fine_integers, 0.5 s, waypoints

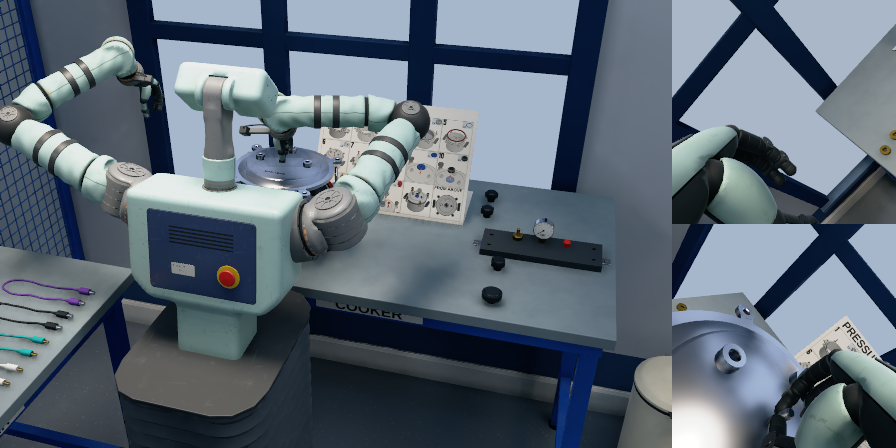R 404 -2 1083, 5 1 -100, 99 15 5, 0, tips 15 30 91, 16 45 93, 6 38 53. L 464 379 1142, 0 0 -100, -100 0 0, 37, tips 13 -15 105, 20 -64 106, 5 -64 105. Base. Camera -1162 -621 1924, 81 26 -52, 29 -96 -1
40368,-180,108296,20256,23552,612,0,1458,3031,9117,1576,4497,9307,566,3768,5279,46446,37858,114206,-22214,22175,-7,3679,1295,-1470,10472,2022,-6403,10551,502,-6413,10546,0,0,0

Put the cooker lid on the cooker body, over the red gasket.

40399,127,108454,20354,23411,663,0,1779,5130,7543,2061,2466,7411,566,3743,5307,46396,37834,114234,-22203,22173,-8,3654,1306,-1497,10473,2019,-6407,10549,499,-6401,10543,-1,4,2
